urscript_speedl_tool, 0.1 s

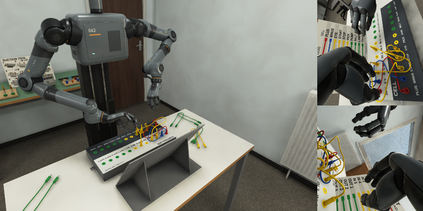R -134 587 855, 69 66 -29, 72 -60 35, 24, tips 17 27 123, 25 67 125, 6 67 125, -13 40 67. L -11 536 1027, 24 96 10, 36 -19 91, 25, tips 17 -26 124, 25 -67 125, 6 -67 125, -13 -40 67. Base. Camera 763, 1 46 89, 100 -2 0

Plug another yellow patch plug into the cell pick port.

speedl(in_tool([0.000, 0.000, 0.000, 0.00, 0.00, 0.00]), a=5) # right
rq_move(192) # right
set_thumb([0.000, 0.000, 0.000]) # right
set_index([0.000, 0.000, 0.000]) # right
set_middle([0.000, 0.000, 0.000]) # right
set_ring([0.000, 0.000, 0.000]) # right
speedl(in_tool([-0.039, 0.000, 0.003, -0.12, 0.07, -0.15]), a=5) # left
rq_move(188) # left
set_thumb([0.000, 0.000, 0.000]) # left
set_index([0.000, 0.000, 0.000]) # left
set_middle([0.000, 0.000, 0.000]) # left
set_ring([0.000, 0.000, 0.000]) # left
set_base([0.000, 0.000, 0.00])
